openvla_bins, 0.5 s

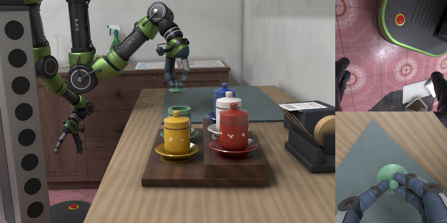R 35 -96 1340, 3 97 25, -72 -15 68, 5, tips 0 -11 146, 12 12 147, -12 11 147. L -489 195 1958, -12 99 -3, -56 -9 -82, 126, tips 0 75 145, 12 -74 147, -12 -74 147. Base. Camera 1114, -3 -97 -23

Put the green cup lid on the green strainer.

126 136 36 130 181 141 0 128 128 128 128 128 128 128 128 128 128 128 128 128 128 128 255 128 128 128 128 128 128 128 128 128 128 128 128
